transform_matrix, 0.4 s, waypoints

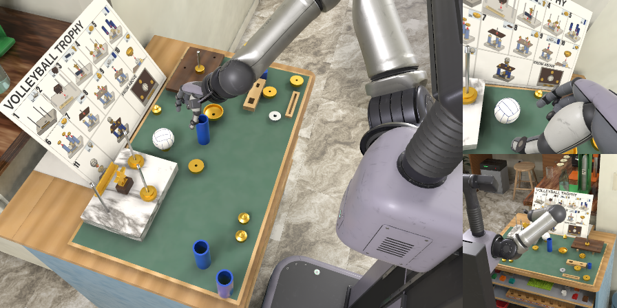R 507 -141 168, 22 31 -93, 81 -59 0, 33, tips 13 8 105, 12 70 105, 5 36 62, -8 34 55. Base. Camera 207 372 866, 19 -53 -83, -94 -33 -1
matrix: 0.547 0.808 0.220 0.507 0.747 -0.589 0.307 -0.141 0.378 -0.004 -0.926 0.168; gripper: 0.033; thumb: 0.013 0.008 0.105; index: 0.012 0.070 0.105; middle: 0.005 0.036 0.062; ring: -0.008 0.034 0.055
base: 0.000 0.000 0.000

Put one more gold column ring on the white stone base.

matrix: 0.695 0.660 0.286 0.496 0.613 -0.751 0.245 -0.315 0.377 0.005 -0.926 0.164
